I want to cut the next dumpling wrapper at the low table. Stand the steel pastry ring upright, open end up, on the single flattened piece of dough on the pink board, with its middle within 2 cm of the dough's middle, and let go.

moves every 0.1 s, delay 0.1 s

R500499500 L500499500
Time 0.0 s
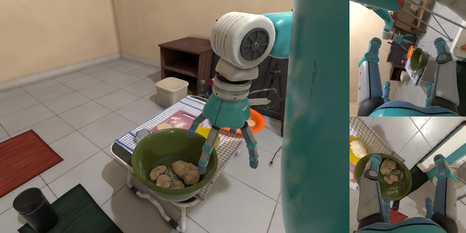C534 R524566320499600500438500421126t500427623i572500623m500572623r428500623e594505334 L436536249582518554545537419126t500573623i573500623m500427623r427500623e380489160 E448534

R501502499 L501502500
R502510498499500499500e500509500 L501509499e498510501
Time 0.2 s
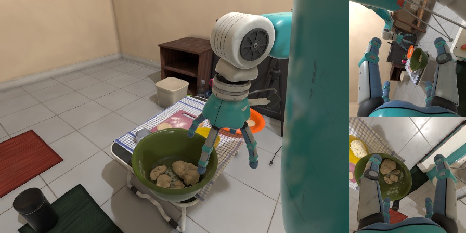C534 R524566320499600500438500421126t500427623i572500623m500572623r428500623e594505334 L436537249582518554545537419126t500573623i573500623m500427623r427500623e380489160 E448534

R504520497498500498500e499518501 L501518499e496518502
R504527497498500497500e498523501 L500523500499500499500e495523502
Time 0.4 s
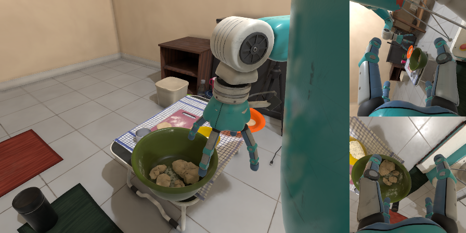C534 R523568320501600499438499421126t500427623i572500623m500572623r428500623e593505334 L435538250582518554545537419126t500573623i573500623m500427623r427500623e379489161 E448534

R505529496498500497500e498523501 L500522500e496522502
R505527496498500497500e498521501 L500520500e495520502
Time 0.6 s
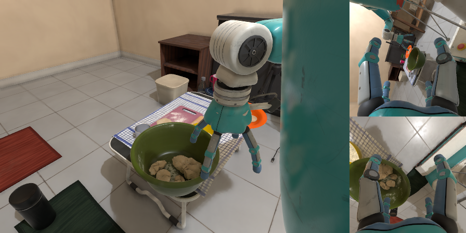C534 R526569317503600497438500422126t500427623i572500623m500572623r428500623e594505332 L436539248583518553545536418126t500573623i573500623m500427623r427500623e379489160 E448534

R505520497498500497500e499518502 L500515500501500501500e495517501
R503510498e499512503 L500506500e495510499
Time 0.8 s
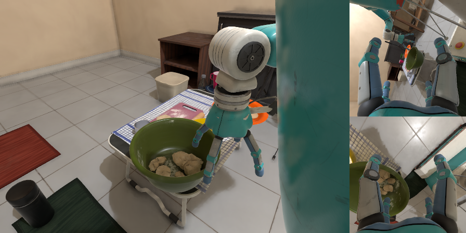C534 R528570317505600495438500421126t500427623i572500623m500572623r428500623e595504333 L438538248582518554545536418126t500573623i573500623m500427623r427500623e380489161 E448534

L500499500
R500498500
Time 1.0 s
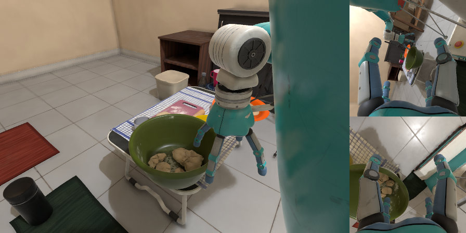C534 R530570318506600495438500422126t500427623i572500623m500572623r428500623e596506335 L439537251583518553545537418126t500573623i573500623m500427623r427500623e379489163 E448534

hold
hold
